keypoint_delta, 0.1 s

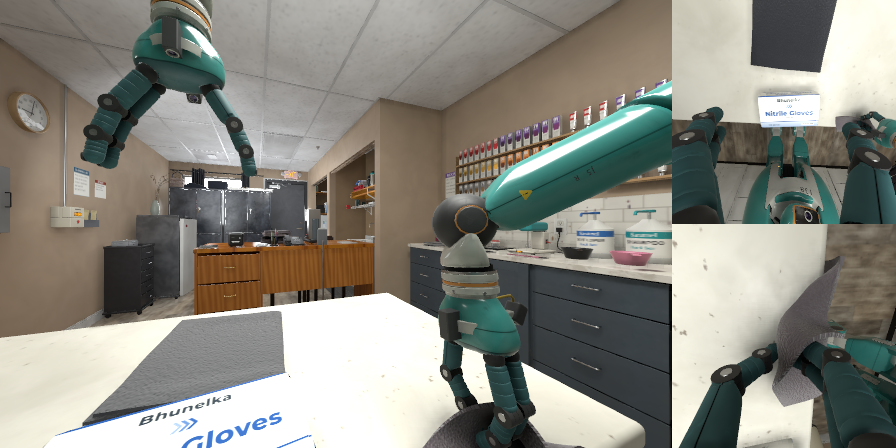R 170 230 259, 4 99 -10, 34 -11 -93, 1, tips 0 -11 147, 12 6 147, -12 9 147. L -183 -78 266, 0 100 0, 94 0 33, 126, tips 0 75 145, 12 -74 147, -12 -74 147. Head -20 0. Camera 1105, 0 0 100, 100 0 0

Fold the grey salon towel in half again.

R494500520497500506494503514t500517492i500487494m500488495 L500499500
